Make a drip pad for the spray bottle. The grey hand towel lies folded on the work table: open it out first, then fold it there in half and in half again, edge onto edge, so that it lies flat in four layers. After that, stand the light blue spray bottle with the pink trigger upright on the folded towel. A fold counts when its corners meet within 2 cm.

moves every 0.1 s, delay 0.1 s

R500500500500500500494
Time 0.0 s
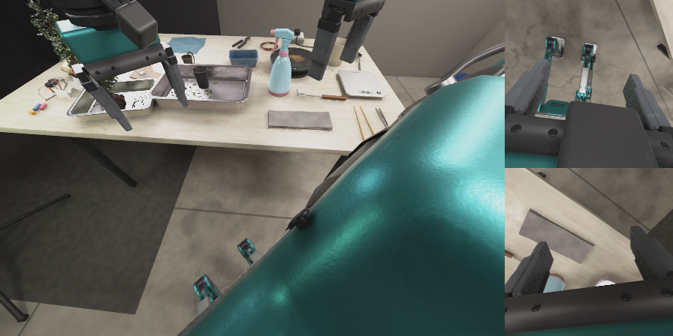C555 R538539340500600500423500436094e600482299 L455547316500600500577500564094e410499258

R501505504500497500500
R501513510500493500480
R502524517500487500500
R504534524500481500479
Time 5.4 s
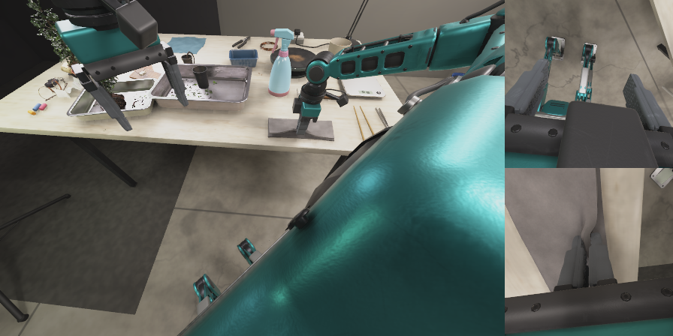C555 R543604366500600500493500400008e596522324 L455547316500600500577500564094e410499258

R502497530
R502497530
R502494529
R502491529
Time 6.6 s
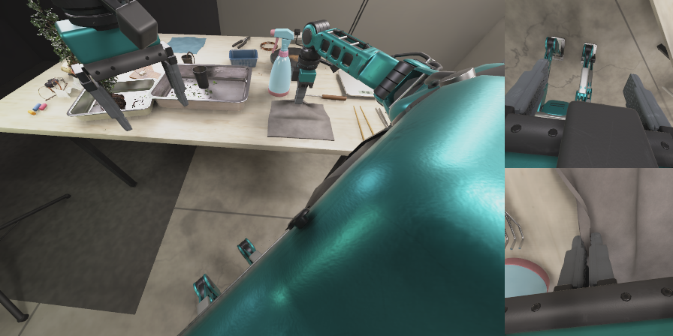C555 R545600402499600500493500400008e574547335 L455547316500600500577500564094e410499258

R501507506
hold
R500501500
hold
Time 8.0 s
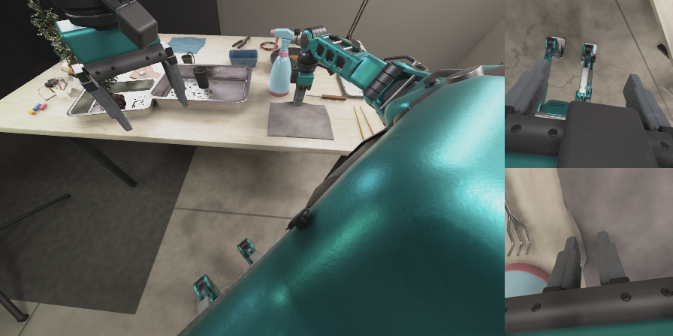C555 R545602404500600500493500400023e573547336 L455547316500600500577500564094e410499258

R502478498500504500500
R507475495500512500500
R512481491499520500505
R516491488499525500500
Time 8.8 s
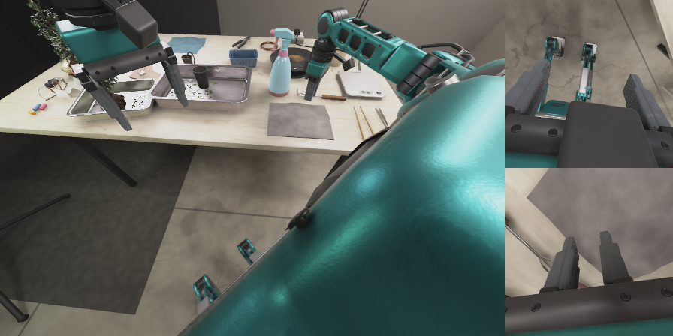C555 R555592396500600501437501423026e587539329 L455547316500600500577500564094e410499258

R518499486499530500500
R518499486499530500500
R517499486500530500500
R517499486500530501500
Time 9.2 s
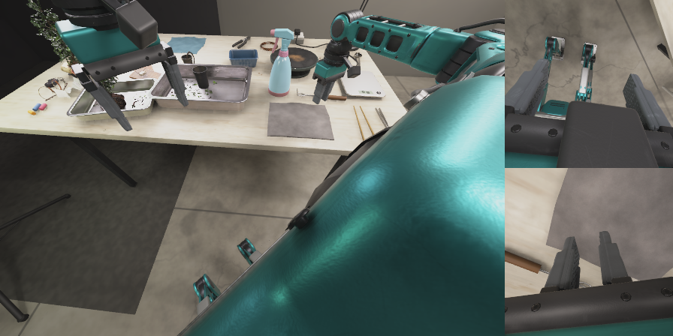C555 R562592390500600500411500453026e594531325 L455547316500600500577500564094e410499258

R516498486500529501503
R516498487500527500500
R514499490500522500500
R510500493500516500500
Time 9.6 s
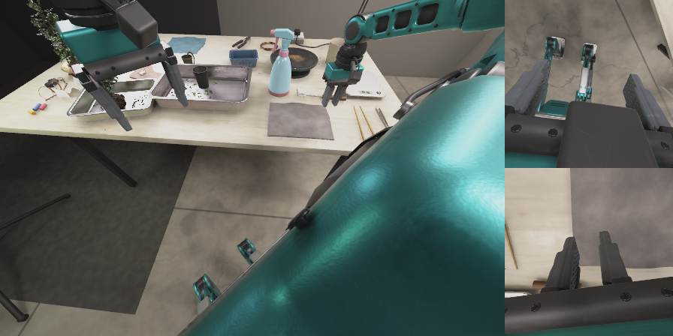C555 R570591384500600500400500498029e596506322 L456547316500600500577500564094e410499258

R506500495499510500500
hold
hold
hold
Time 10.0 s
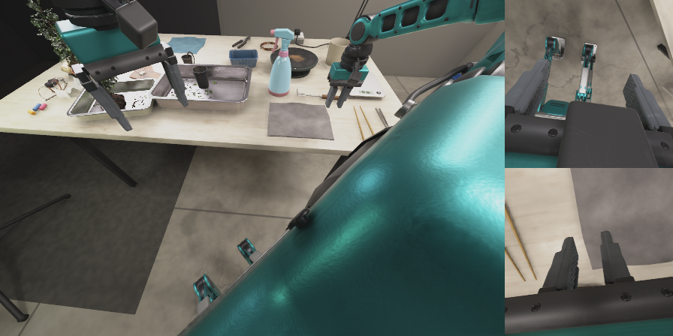C555 R572591383500600500400500507029e596504321 L455547316500600500577500564094e410499258

R501506499500500500500
R501514498500501500500
R502523497500502500500
R502528496500502500500
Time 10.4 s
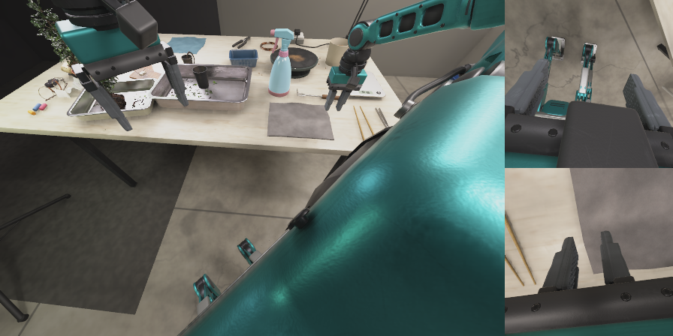C555 R572597382500600500400500508029e596507322 L455547316500600500577500564094e410499258

R502525497
R501521498
R500516499
R500512500501501500494
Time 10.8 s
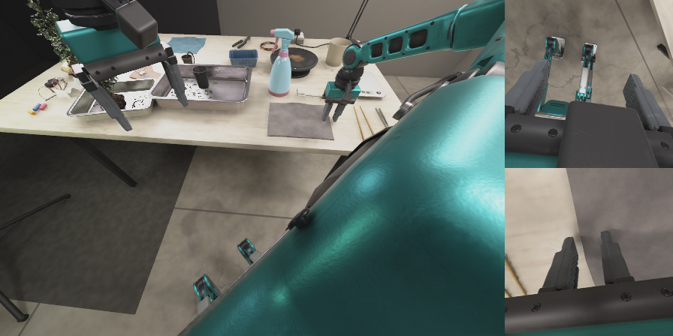C555 R573607381500600499400500509029e596513323 L455547316500600500577500564094e410499258

R499506501
R499503500500500500488
R498503500
R499503499499500500491
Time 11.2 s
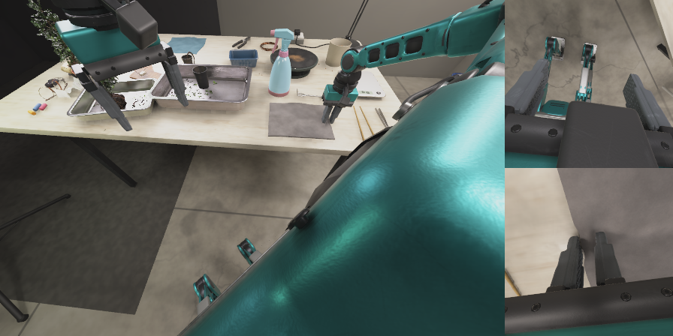C556 R572612378500600500400500509018e597519320 L456552311500600500576500564094e412503253

R499503499499500500491
R499503499500500499497
R498503499
R498503499
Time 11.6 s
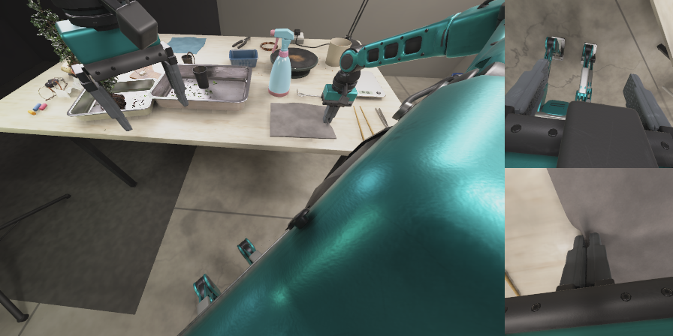C555 R571607382500600501401500510005e596515323 L455547316500600500577500564094e410499258

R498503499
R497503499
hold
R498503499
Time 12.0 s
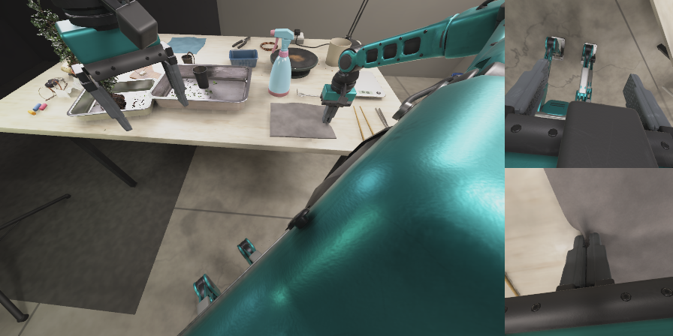C555 R571607382500600501401500510005e596515323 L455547316500600500577500564094e410499258

R498503499
hold
hold
hold
R496497500
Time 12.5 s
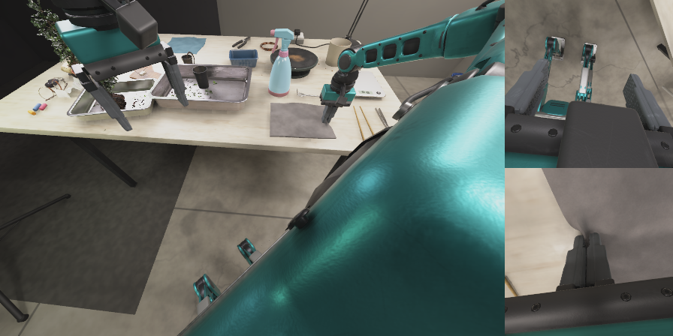C555 R570607382500600501401500510005e596516323 L455547316500600500577500564094e410499258

R491491500
R484488501
R478488502
R474491503
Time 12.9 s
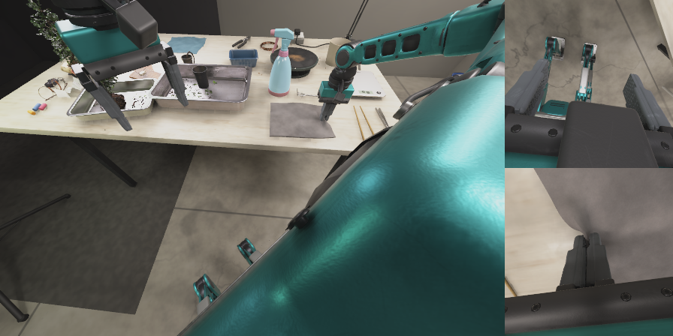C555 R565603382500600500401500510005e596517323 L455547316500600500577500564094e410499258

R472493503
R471493504
R470494504
R470494504
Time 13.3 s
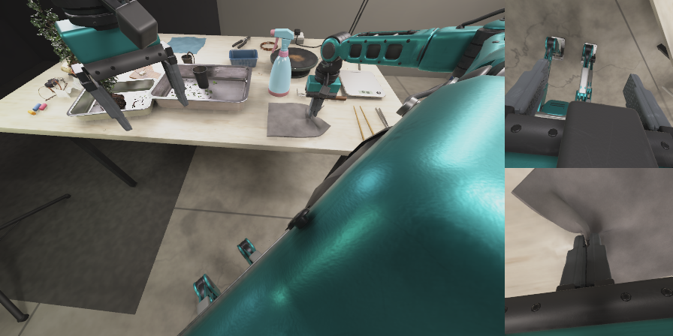C555 R554600383500600500401500510005e595529324 L455547316500600500577500564094e410499258

R470493503
R471493503
R472494504
R472497504
